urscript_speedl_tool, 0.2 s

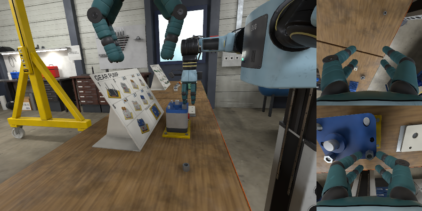R 132 170 670, 0 100 0, 29 0 96, 29, tips 18 -23 131, 19 22 131, -19 23 131, -19 -23 131. L -24 -16 237, 0 100 0, 100 0 6, 57, tips 18 37 131, 19 -36 131, -19 -37 131, -19 37 131. Base. Camera 294, -1 27 96, 100 5 0

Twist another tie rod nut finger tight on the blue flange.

speedl(in_tool([-0.005, 0.000, 0.004, 0.00, 0.00, 0.00]), a=5) # right
rq_move(209) # right
set_thumb([0.000, 0.028, 0.000]) # right
set_index([0.000, -0.026, 0.000]) # right
set_middle([0.000, -0.021, 0.000]) # right
set_ring([0.000, 0.026, 0.000]) # right
speedl(in_tool([0.000, 0.000, 0.000, 0.00, 0.00, 0.00]), a=5) # left
rq_move(122) # left
set_thumb([0.000, 0.000, 0.000]) # left
set_index([0.000, 0.000, 0.000]) # left
set_middle([0.000, 0.000, 0.000]) # left
set_ring([0.000, 0.000, 0.000]) # left
set_base([0.000, 0.000, 0.00])
